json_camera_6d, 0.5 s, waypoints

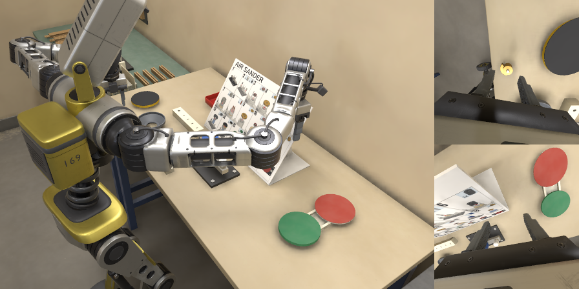R 224 -46 1217, -1 79 62, 40 57 -72, 71. L -419 -169 1623, 0 79 61, 94 -21 27, 50. Base. Camera 934, 0 -79 -62
{"right": {"position": [0.224, -0.046, 1.217], "rotation": [0.916, -0.242, 0.320, 0.402, 0.566, -0.720], "gripper": 0.071}, "left": {"position": [-0.419, -0.169, 1.623], "rotation": [-0.336, -0.576, 0.745, 0.942, -0.206, 0.265], "gripper": 0.050}, "base": [0.000, 0.000, 0.000]}

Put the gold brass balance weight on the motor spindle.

{"right": {"position": [0.224, -0.046, 1.217], "rotation": [0.916, -0.242, 0.320, 0.401, 0.566, -0.720], "gripper": 0.071}, "left": {"position": [-0.417, -0.141, 1.649], "rotation": [-0.336, -0.576, 0.745, 0.942, -0.206, 0.265], "gripper": 0.050}, "base": [0.000, 0.000, 0.000]}
